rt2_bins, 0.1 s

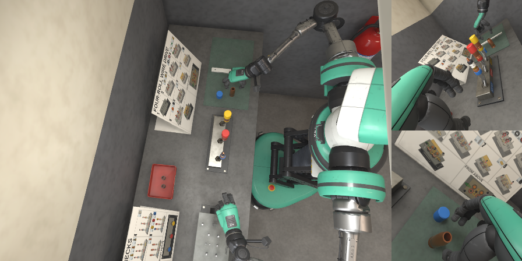R 437 -264 101, 0 0 -100, 100 0 0, 48, tips 15 15 124, 24 78 125, 7 79 125, -10 40 66, -21 39 59. L 419 304 209, 15 -38 -91, -31 86 -41, 40, tips 15 -19 124, 24 -74 126, 6 -74 125, -10 -40 66, -22 -39 60. Base. Camera 493 336 1281, 8 -28 -96, -99 -13 -5

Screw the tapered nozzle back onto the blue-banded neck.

0 128 128 120 128 128 128 126 128 128 128 128 128 128 128 128 128 128 128 128 128 128 128 128 128 128 128 128 128 148 128 128 128 128 128 128 128 128 128 128 128 128 128 128 128 128 128 128
